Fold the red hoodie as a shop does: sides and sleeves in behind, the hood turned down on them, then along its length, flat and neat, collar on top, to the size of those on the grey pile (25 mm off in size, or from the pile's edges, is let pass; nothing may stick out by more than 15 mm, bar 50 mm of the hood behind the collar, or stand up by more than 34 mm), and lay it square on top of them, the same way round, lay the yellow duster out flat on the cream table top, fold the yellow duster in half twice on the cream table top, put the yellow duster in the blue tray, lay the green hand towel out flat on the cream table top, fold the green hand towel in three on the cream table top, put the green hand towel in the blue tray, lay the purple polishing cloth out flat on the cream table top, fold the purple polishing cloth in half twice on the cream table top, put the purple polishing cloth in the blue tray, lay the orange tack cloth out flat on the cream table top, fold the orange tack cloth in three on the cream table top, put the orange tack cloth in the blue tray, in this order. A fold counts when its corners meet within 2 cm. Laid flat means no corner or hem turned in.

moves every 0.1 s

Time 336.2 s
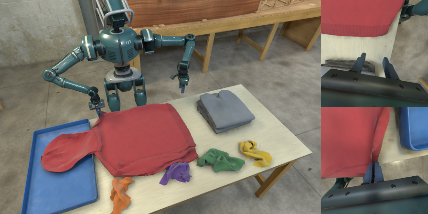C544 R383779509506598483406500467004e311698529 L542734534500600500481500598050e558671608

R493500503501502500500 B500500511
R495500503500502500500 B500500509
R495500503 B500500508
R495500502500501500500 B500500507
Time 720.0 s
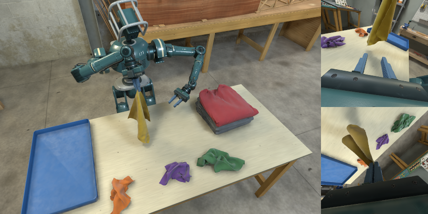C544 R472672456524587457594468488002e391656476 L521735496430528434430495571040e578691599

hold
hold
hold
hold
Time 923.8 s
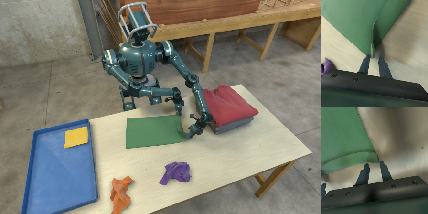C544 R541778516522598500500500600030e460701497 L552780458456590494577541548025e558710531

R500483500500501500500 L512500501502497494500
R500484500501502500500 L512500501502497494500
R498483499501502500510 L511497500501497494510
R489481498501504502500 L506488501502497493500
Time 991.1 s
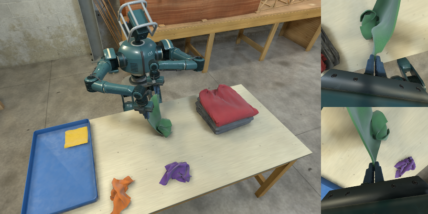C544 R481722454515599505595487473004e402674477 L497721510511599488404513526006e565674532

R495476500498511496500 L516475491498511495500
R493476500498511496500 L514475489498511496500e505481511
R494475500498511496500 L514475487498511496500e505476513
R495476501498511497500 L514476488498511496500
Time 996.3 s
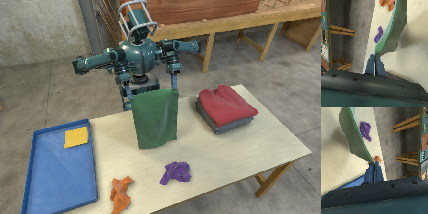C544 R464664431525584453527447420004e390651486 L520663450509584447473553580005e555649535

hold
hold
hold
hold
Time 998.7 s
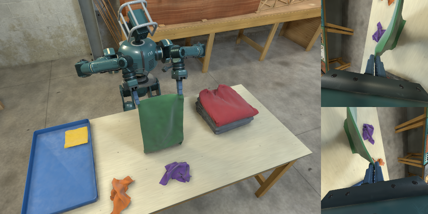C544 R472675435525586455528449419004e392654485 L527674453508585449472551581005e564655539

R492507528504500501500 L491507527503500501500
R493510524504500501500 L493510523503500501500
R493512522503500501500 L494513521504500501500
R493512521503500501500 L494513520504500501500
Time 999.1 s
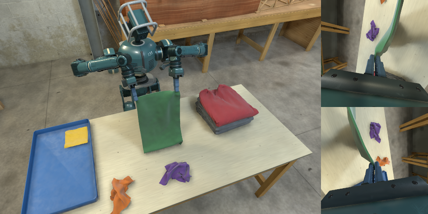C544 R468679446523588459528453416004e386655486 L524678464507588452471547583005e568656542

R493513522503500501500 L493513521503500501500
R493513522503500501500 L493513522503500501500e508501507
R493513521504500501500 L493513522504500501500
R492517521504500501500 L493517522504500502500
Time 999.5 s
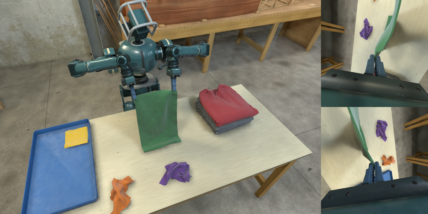C544 R465684454522590462529457415004e381656487 L521683473506590456471544585005e572657545

R492521521504500501500 L493521521504500502500
R493522521505500502500 L493523521504500501500
R494522521505500502500 L493523521505500501500
R494522521505500502500 L493523521505500502500
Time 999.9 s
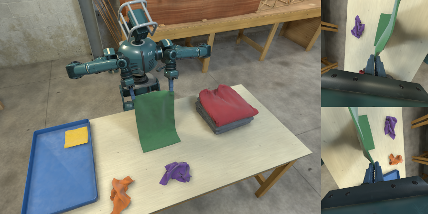C544 R462694465520593468530464412004e378660487 L517694483504592462470537588005e575661547

R493522521505500501500 L492523521505500502500
R493522521504500501500 L493523521505500501500
R493523522504500502500 L493523521505500501500
R494524522505500502500 L493524521504500502500
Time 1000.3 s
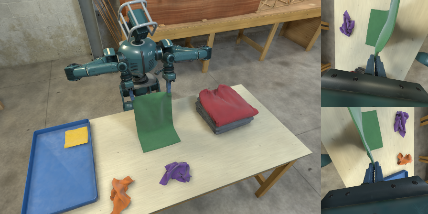C544 R458704474518595474530470410004e374664488 L514704493502595469469530590005e577665548

R494525521505500501500e494506501 L494524520504500502500
R494525520505500501500 L495524519505500501500
R494524519504500501500 L494524519505500501500
R493525519504500502500 L494524520504500502500
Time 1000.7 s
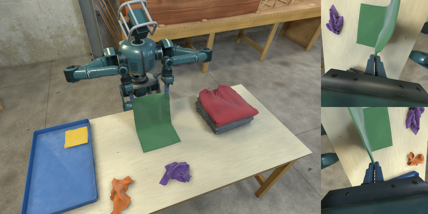C544 R456715483516597481531477408004e372667488 L511715501500597475468523592005e579670548

R493525520505500502500 L494525521504500502500e503508503
R494525521505500501500 L493525520505500501500
R495523520504500501500 L493523519505500501500
R497513512 L495514512
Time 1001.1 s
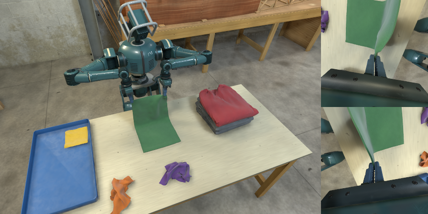C544 R453726492514598487531484406004e371672487 L508726510497598482468516593005e580674549

R499504504 L499504503
Re500497501
R500500500501500500500
hold
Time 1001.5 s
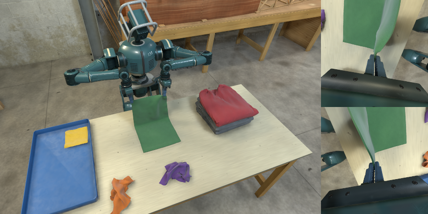C544 R452727493513598488531485406004e371672487 L508727511497598482468516593005e580674548

hold
L500500500
hold
hold
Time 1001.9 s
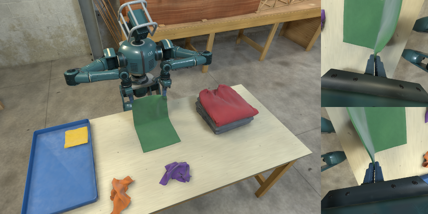C544 R453727493513598488531485406004e371672487 L508727511497598482468516593005e580674548

hold
hold
hold
hold
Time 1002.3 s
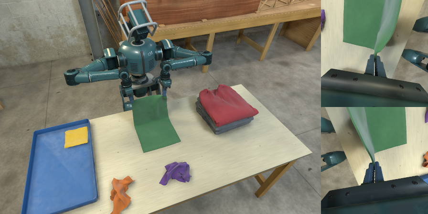C544 R453727493513598488531485406004e371672487 L508727511497598482468516593005e580674548

hold
hold
hold
hold
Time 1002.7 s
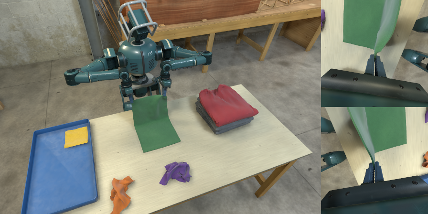C544 R453727493513598488531485406004e371672487 L508727511497598482468516593005e580674548

hold
hold
hold
hold
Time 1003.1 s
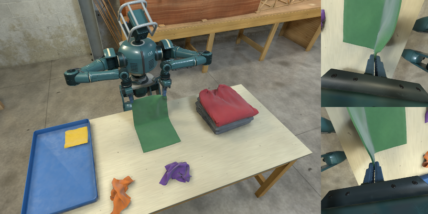C544 R453727493513598488531485406004e371672487 L508727511497598482468516593005e580674548

hold
hold
hold
hold
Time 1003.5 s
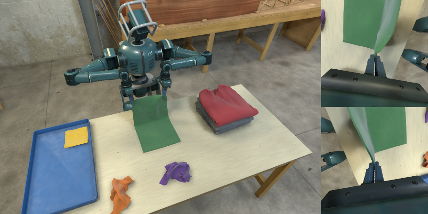C544 R453727493513598488531485406004e371672487 L508727511497598482468516593005e580674548

R498510507502500501500 L499509507502500501500
R496521514504500502500 L497519515504500502500
R496524516505499502500 L496524517505500502500
R496523517505499501500 L496524517505501501500
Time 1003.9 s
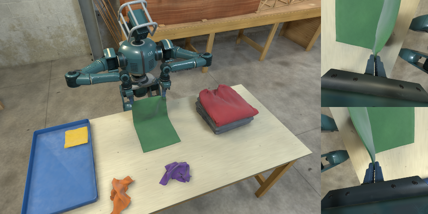C544 R451733497512599492532489406004e372675487 L507733515495599486467512594005e580678549

R495524517505500501500 L495524517505501501500
R495524517505500502500 L495523517505500502500
R495525516505500502500 L496523517505500502500
R496524514505500502500e503510498 L497524515506500502500
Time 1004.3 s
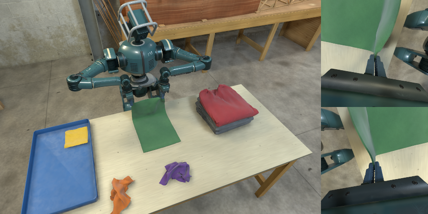C544 R449745505509600501532498405004e372681486 L505745523493600494468503595005e581685549

R498525505508500502500 L500524505509500503500e500512501
R502524493511500503500 L504523493511500504500
R505519484511500503500 L506518484511500503500
R507513480510500503500 L507513480509500503500
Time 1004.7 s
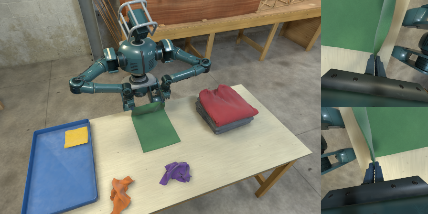C544 R450755504504599515532513406004e375685484 L506755522488599510468487594005e580690548

R508509478508500503500 L507509479508500503500
R508510479508500503500 L506510480508500503500
R506513482507500502500 L505513482507500502500
R504515484506500502500 L505516484506500502500
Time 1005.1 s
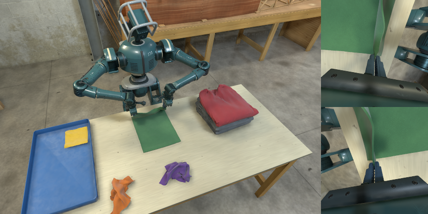C544 R453760495500596527531526409004e380688482 L509760513484596522469474591005e578694545

R503516486506500502500 L505516486506500502500
R504516486505500502500 L505516486505500502500
R505516486505500501500 L505517486505500502500
R505514486505500501500 L505516487505500501500
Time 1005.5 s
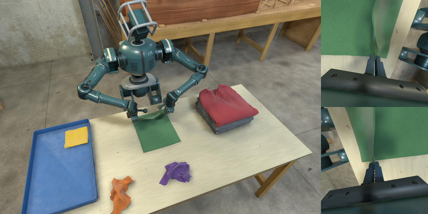C544 R455768488497593536531535412004e386693480 L511767507480593530470465589005e574698542

R503508491503500501500 L503510492
L501503497501500500500
R500500500
hold
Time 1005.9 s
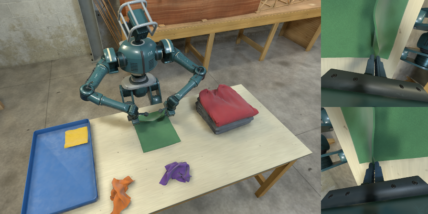C544 R456770486496592539530538413004e388694480 L512770505480592533470462588005e572700540

hold
L500500500
R501503496501500500500 L501503497
R503509489502500501500 L503509492502500501500
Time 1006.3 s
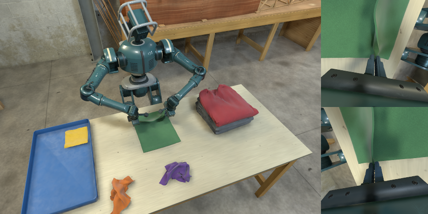C544 R456771485496592539530539413004e389695480 L512771503480592533470462588005e572700540

R506513484504500502500 L505514487504500501500
R507514483504501502500 L505514485504500501500
R506513485503501501500 L505513487503500501500
R505511489503500501500 L504511491502500501500
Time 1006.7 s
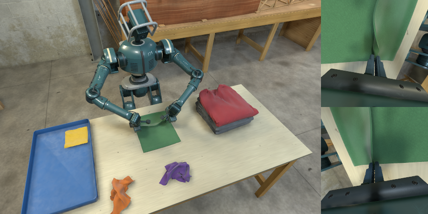C544 R459777478494589545528544415004e396699479 L514777498478590539471456585005e567704537

R504511491 L503510492502500501500
R504511491502500501500 L503510492502500500500
R502508493 L502508494502500500500
R501503497
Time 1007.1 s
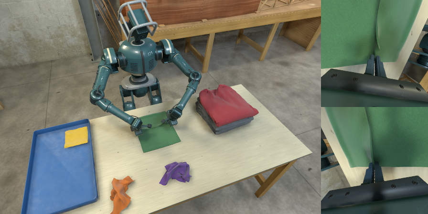C544 R460780474493588547528547416004e402702479 L516781495477588542472453584005e563707534

hold
hold
hold
R500501499496500499518 L501500498496500498517
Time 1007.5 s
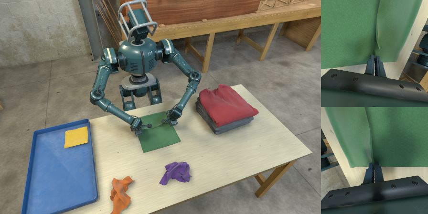C544 R460781474493588546528546416004e402702479 L516781495478589541471454584005e563707534

R500501498492499498500 L501500496493500496500
R500501497491499498500 L501500497492500496500
R501501496491500498500 L502500497491500496500
R501501496491500498500 L502500496492501496500
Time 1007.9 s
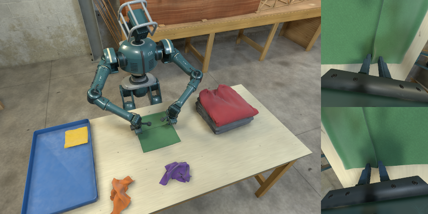C544 R461781473496594534530533411022e398700479 L516780493484594529469467589022e566705536

R501500496491499499500 L501500496492501496500
R502501495490499499500 L502501495491500495500
R502502494489500498500 L503502494489500494500
R502502493488500498505 L503502494489500494505
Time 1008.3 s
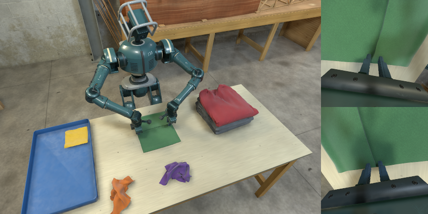C544 R461782471498598518531518407022e396698479 L517781491492599515468484593022e568702537

R503501493488500498500 L503502494490500495500e504492501
R503501493488499499500 L504502494490501495500
R502501493488500499497e500493499 L504501493490501494497
R503501491492500499500 L504500490492500496500
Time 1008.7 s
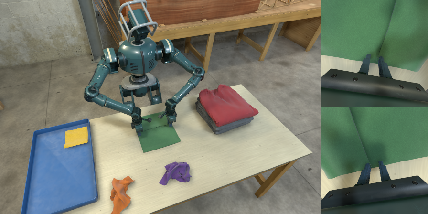C544 R463782468500600500532500405024e395696478 L519782488500600500468500595024e569700537

R503501488495500499500 L505499487495500498500
R504501486497500499500 L506500486497500499500
R505498486497500499512 L506498486497500499512
R506486488 L505486487
